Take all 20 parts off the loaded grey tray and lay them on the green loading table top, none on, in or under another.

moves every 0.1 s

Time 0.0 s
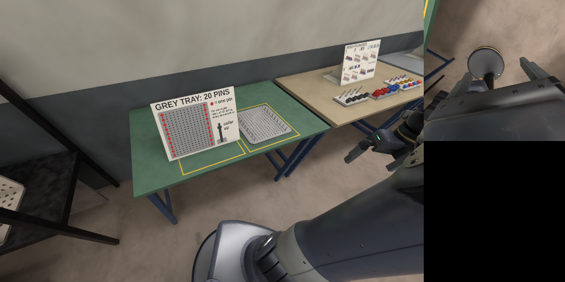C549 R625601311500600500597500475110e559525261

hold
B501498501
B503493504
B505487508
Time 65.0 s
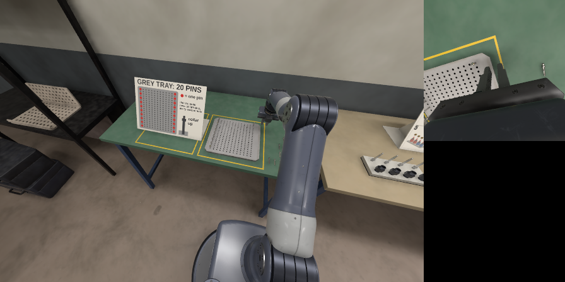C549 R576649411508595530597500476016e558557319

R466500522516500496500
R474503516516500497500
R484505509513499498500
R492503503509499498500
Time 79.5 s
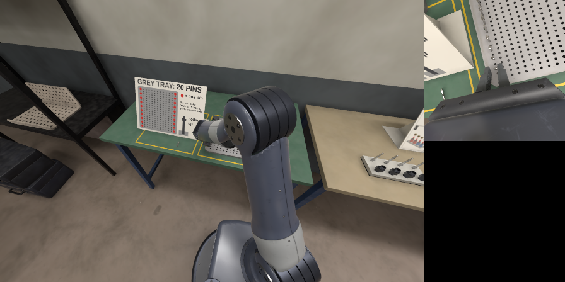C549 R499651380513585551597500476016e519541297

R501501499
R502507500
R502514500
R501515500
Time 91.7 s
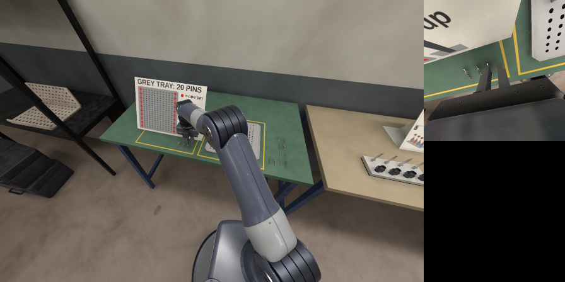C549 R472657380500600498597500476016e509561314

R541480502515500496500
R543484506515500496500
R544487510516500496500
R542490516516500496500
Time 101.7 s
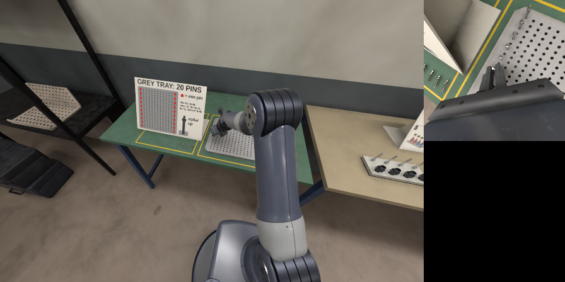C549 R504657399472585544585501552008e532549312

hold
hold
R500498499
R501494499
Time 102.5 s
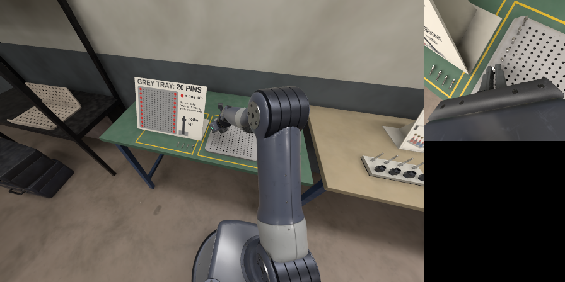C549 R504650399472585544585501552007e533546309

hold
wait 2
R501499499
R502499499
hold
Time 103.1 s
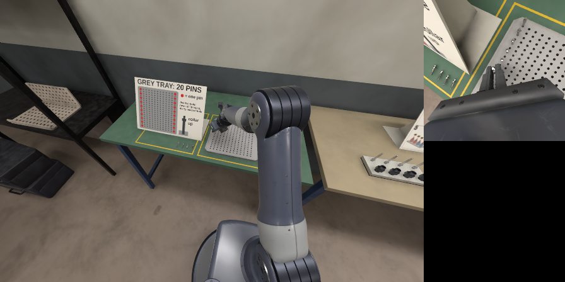C549 R504650399472585544585501552007e533546309

hold
hold
R511494495498503499500
R522490490495506499500
R532487485491509499500
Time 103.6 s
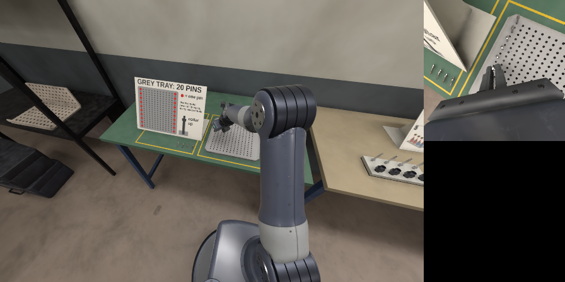C549 R509648397475587542588502548007e535544307

R540487481489511498500
R547488477488512498500
R550490476488512498500
R553492475488512498500
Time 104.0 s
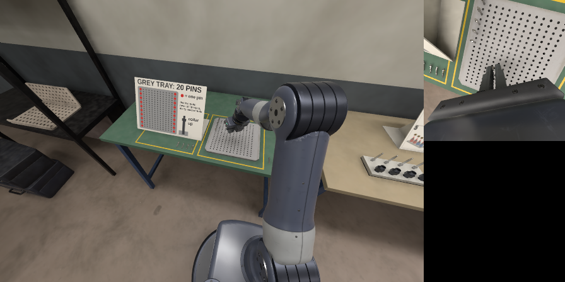C549 R528643388483594530595507531007e541539301

R554496474488512498500
R554499474487512498500
R555501474487513497500
R554503475487513497500
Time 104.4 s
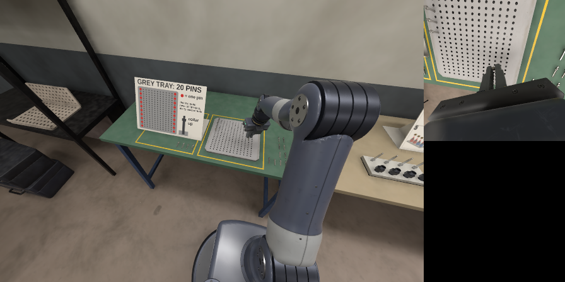C549 R552642377491598515599508512007e549537298

R552506476488512498500
R551512477488512498500
R547518478488512498500
R540522480488512498500
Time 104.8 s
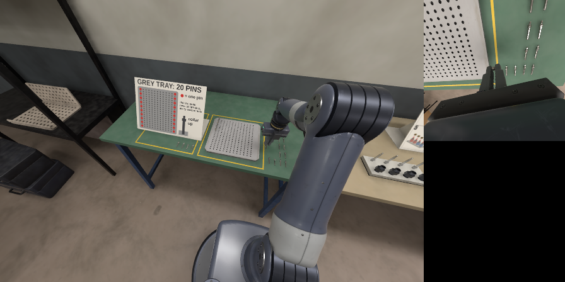C549 R573647367494600498600506492007e558541301

R534522484488512497500
R524520491490509498500
R515518498493507499500
R508515504496504499500
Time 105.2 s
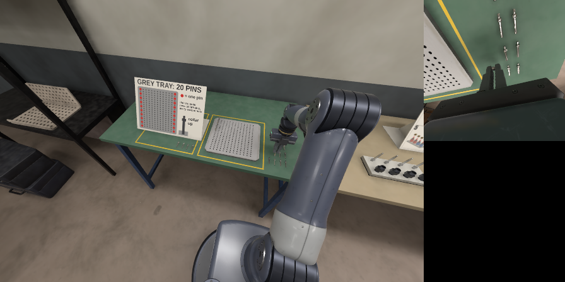C549 R584657363495599484597501477007e565548309

R505513508
R503512509
R502511507
R501507503
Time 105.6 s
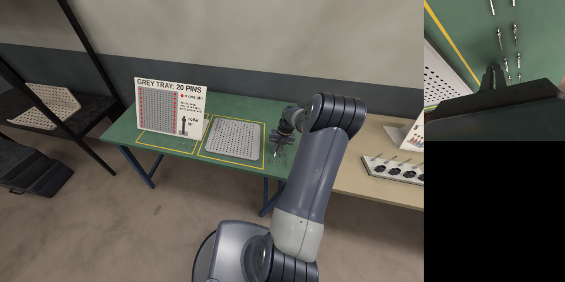C549 R586662367495598482597500476008e566553314

R500502500
hold
hold
R500500499500500500509
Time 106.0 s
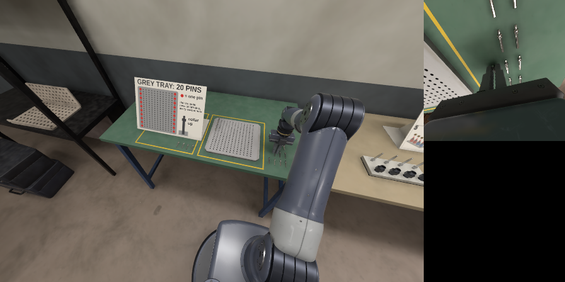C549 R586663367495598482597500476007e566554314

hold
hold
hold
R500495499502499500500
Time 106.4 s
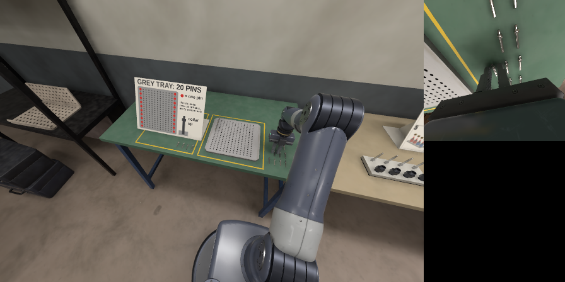C549 R586663367495598483597500476016e567554314

R499487500504496500500
R493478503507493501500
R484471507509491502500
R472472511509491502500
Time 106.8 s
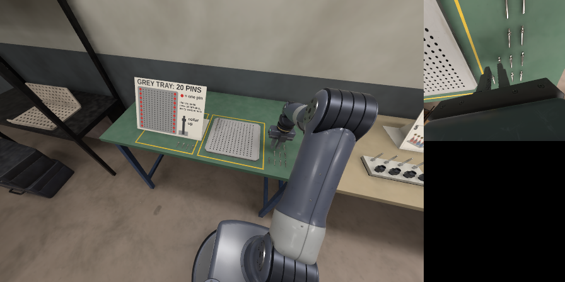C549 R581653370495600493599504487016e563547308

R461477516510490501500
R455484520510490502500
R454490521510490502500
R455494521510491502500
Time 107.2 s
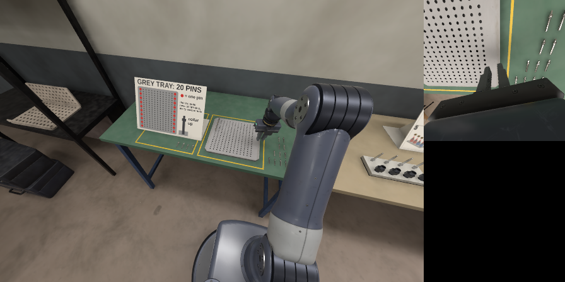C549 R562647379493600507600507503016e555543305

R453495521510490502500
R454498520510490502500
R454500521510490502500
R455500521510490502500
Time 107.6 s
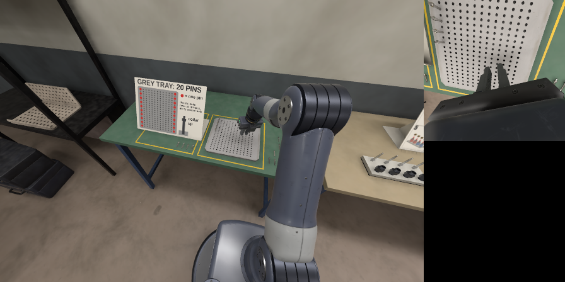C549 R541646388489597520598507519016e547542306

R454500522510490502500
R453501522510490502500
R455503521510491502500
R456504520510491502500
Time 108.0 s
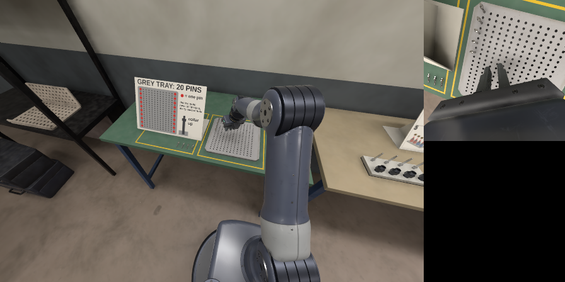C549 R521648398483593532594506534016e539545309

R459504519510490502500
R466504516510490502500
R476504512510490502500
R485504507509492502500
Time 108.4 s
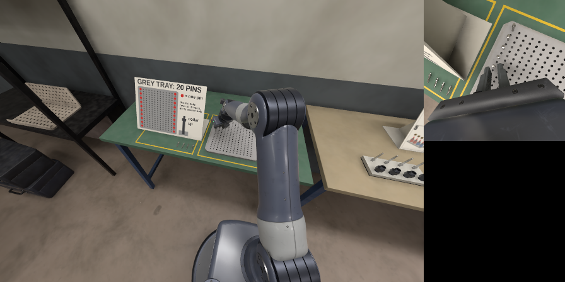C549 R507650405475587542587502549016e534549312

R494503503506495502500
R499501500503497501500
hold
hold
hold
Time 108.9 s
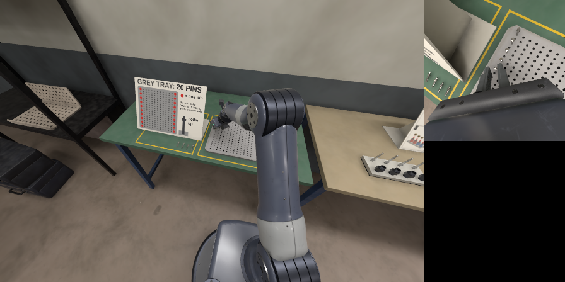C549 R506651406473585545585500552016e533550313

R501508499500499500500
R501516499500498500500
R501517499
R501512499
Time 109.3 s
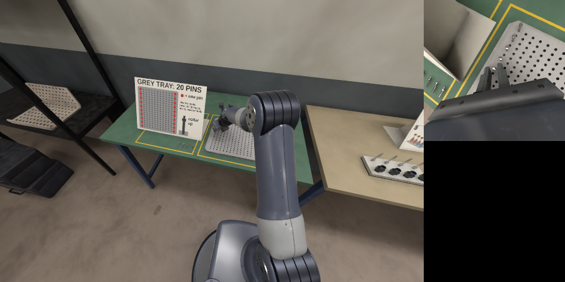C549 R506656406472585544585500553016e533552315

hold
R500500499
hold
R500499499501500500491
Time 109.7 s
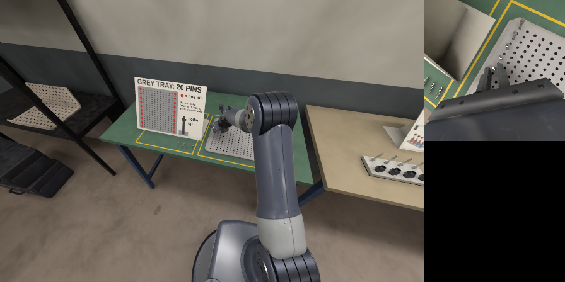C549 R506658406472585544585500553016e533553316

R501499499
hold
R501499499500500500497
hold
hold
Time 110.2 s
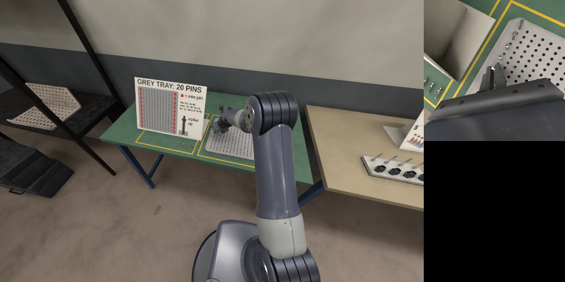C549 R506658406472585544585500553007e533553316

R501496499
R501492499
R501486499
R501481499
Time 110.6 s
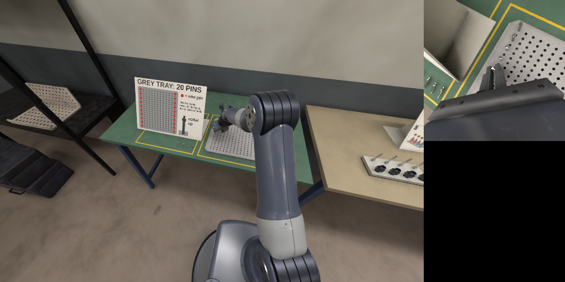C549 R506655406472585544585500553007e533552315

R501483499
R501491499
hold
hold
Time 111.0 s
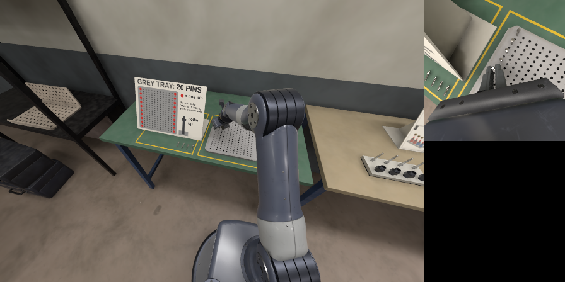C549 R506651406472585544585500553007e534550313

R509494495497503500500
R519488490494506500500
R529485483491509499500
R536486478489512498500
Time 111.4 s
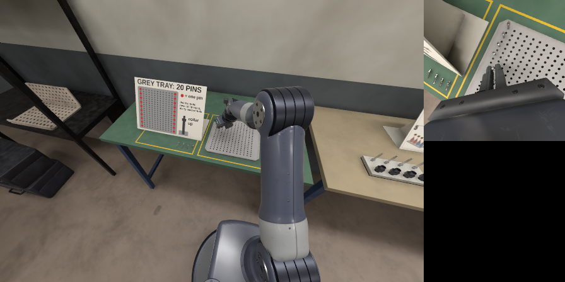C549 R513647402476589539589504546007e536546310

R542488476488512498500
R545491474488512498500
R546493472488513497500
R546495471488512497500
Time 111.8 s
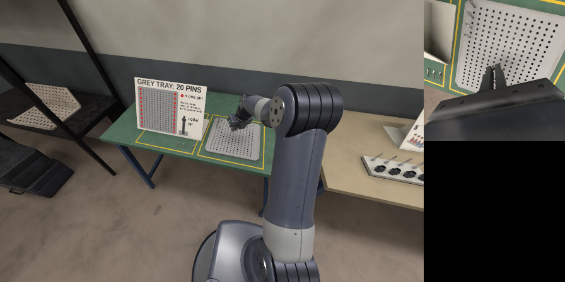C549 R532643391485595527596507527007e543541304

R547498470487512498500
R549501470487513498500
R549504470488513498500
R548507472488512498500
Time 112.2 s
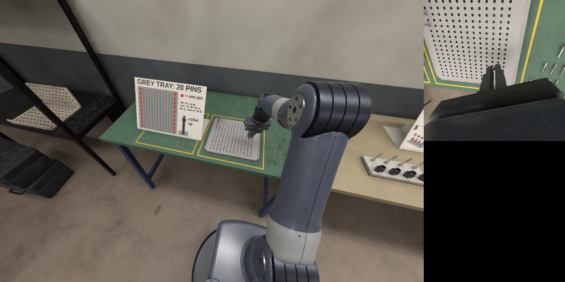C549 R553643378491599511599508507007e550539301

R547512475488512497500
R544517477488512497500
R539520478487512498500
R531521482488512498500
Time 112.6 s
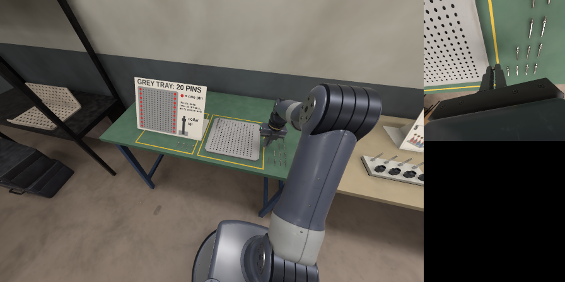C549 R572650368495600493599505487007e558543305

R522520488490510498500
R513517495493507498500
R507515503
R503514508499501499500
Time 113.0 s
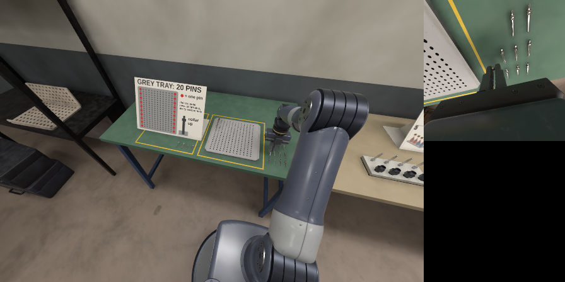C549 R579659365496598483597500476007e562550311

R502512509
R501511507500500500500
R500507504
R500502501
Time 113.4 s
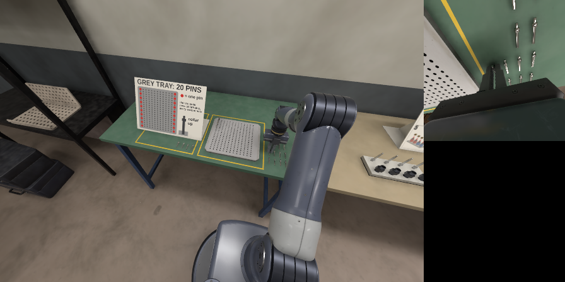C549 R579663369496598482597500476007e563554315

hold
hold
R500500499500500500509
hold
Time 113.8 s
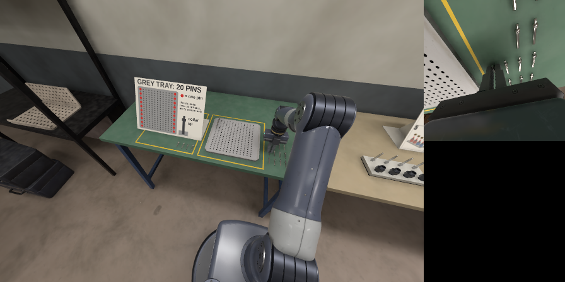C549 R580663369496598482597500476011e563554315

hold
hold
R500497499501500500500
R499490499504497501500
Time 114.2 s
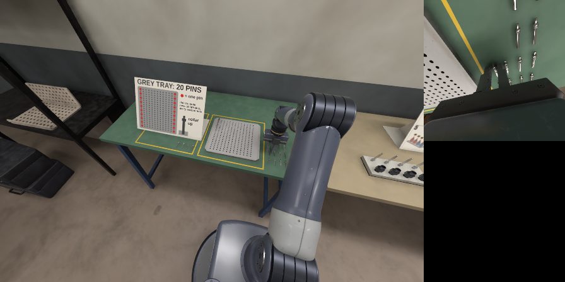C549 R579663369496598483597500476016e563554315

R497482500506494501500
R489473506509491501500
R478470513510489502500
R466474520511489502500
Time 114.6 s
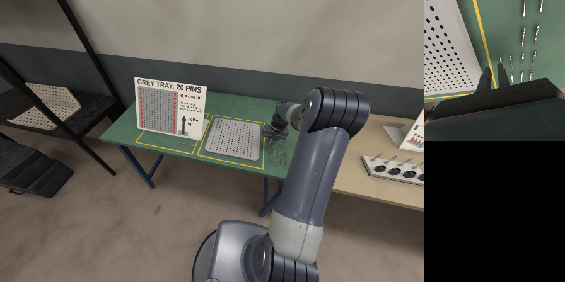C549 R574653372495600494599504489016e559546308

R457482525511489502500
R454489527510489502500
R452493528511489502500
R452496528511489502500
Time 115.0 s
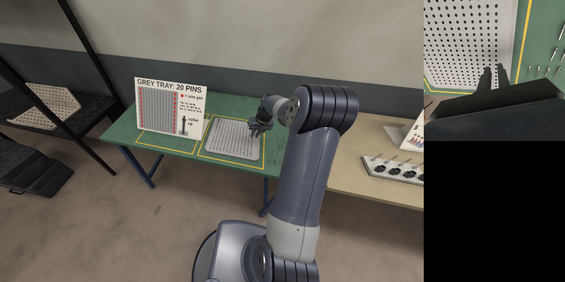C549 R554647384493599509600507507016e551544307

R452498528511489503500
R451501528511488503500
R452502528512489502500
R452503527512489502500
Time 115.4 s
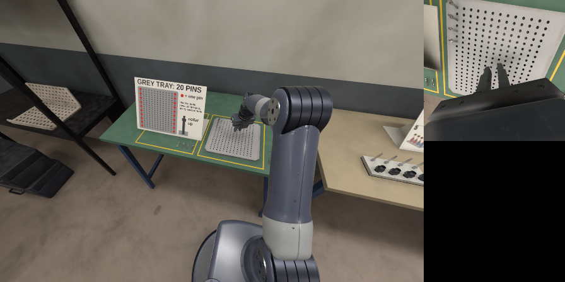C549 R533648397487596524597507525016e543547311

R453503526511489503500
R455504525511489503500
R460504523512489502500
R470505517512489502500
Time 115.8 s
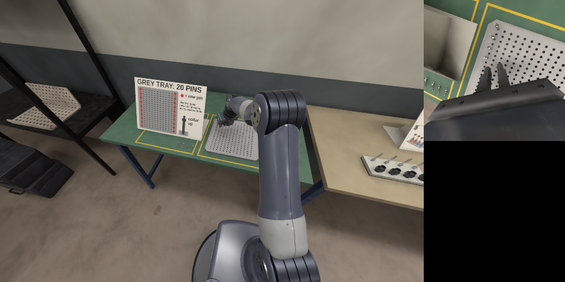C549 R513649408479591537591504542016e535552315

R480505512511489502500
R491504506508492502500
R497503502505495501500
hold
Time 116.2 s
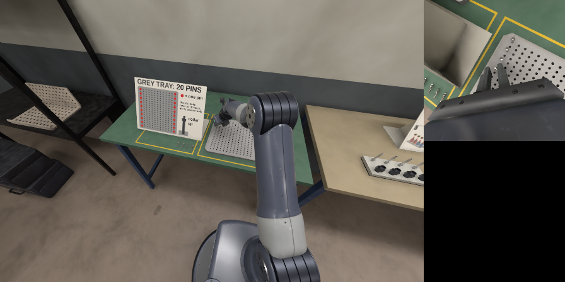C549 R507652412472585544585500553016e534554317

hold
hold
R501507500
R501514501500499501500
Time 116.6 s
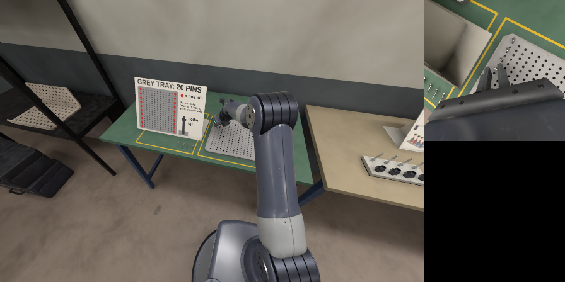C549 R507653412472585544585500553016e534555318

R501514500
R501509499
hold
R501500499
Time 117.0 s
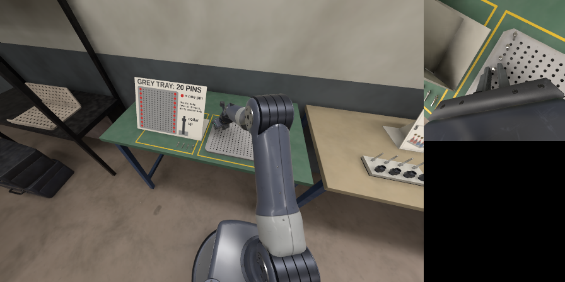C549 R507658413471585544584501554016e534557320

hold
R501499499500500500491
hold
hold
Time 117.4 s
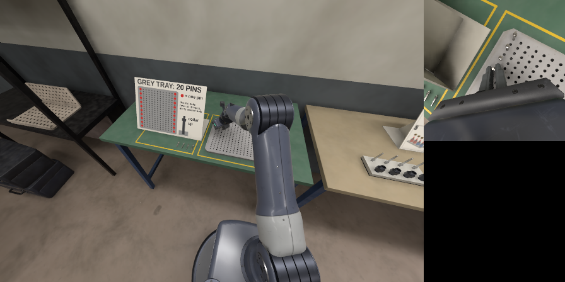C549 R508658413471585544584501554008e534557320

R500499499500500500497
hold
hold
R501496499
R501492499
